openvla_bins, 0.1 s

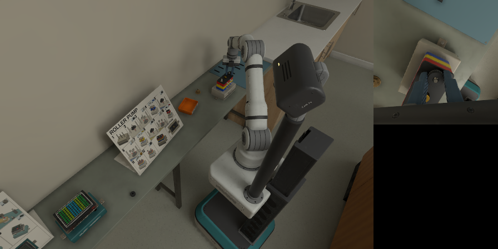R 293 -356 1538, 1 65 76, 99 10 -10, 25. Base. Camera 1947, 0 -66 -75

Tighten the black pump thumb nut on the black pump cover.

128 128 128 128 128 128 28 128 128 128
